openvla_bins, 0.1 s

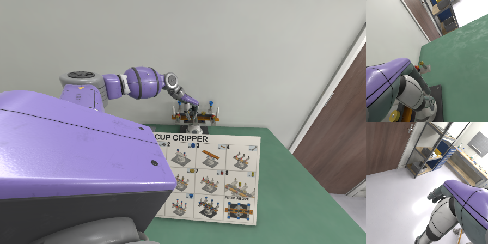R 461 217 -274, 0 85 52, 96 -15 25, 96, tips 15 -12 123, 21 106 124, 4 106 125, -13 107 122. L 44 -23 645, 3 85 53, -95 19 -26, 0, tips 15 -36 124, 16 -58 126, 6 -44 74, -10 -40 66. Base. Head 63 32. Camera 517, 0 -85 -52

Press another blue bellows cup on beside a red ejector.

128 128 128 128 128 128 255 128 128 128 128 128 128 128 128 128 128 128 128 128 128 128 128 128 128 0 128 128 128 128 128 128 128 128 128 128 128 128 130 126 131 128 128
